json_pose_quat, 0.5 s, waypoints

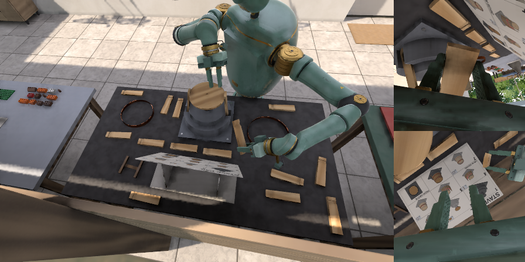R 433 177 372, 16 51 -84, -56 75 35, 30. L 442 413 190, 34 -63 -70, 92 6 39, 42. Base. Camera 774 647 943, -23 -47 -85, -85 53 -6
{"right": {"position": [0.433, 0.177, 0.372], "rotation": [0.155, -0.264, 0.923, 0.232], "gripper": 0.030}, "left": {"position": [0.442, 0.413, 0.190], "rotation": [0.374, 0.679, 0.624, -0.096], "gripper": 0.042}, "base": [0.000, 0.000, 0.000]}

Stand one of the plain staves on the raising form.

{"right": {"position": [0.421, 0.224, 0.356], "rotation": [0.174, -0.227, 0.899, 0.330]}, "left": {"position": [0.443, 0.336, 0.246], "rotation": [0.481, 0.590, 0.643, -0.087], "gripper": 0.030}}
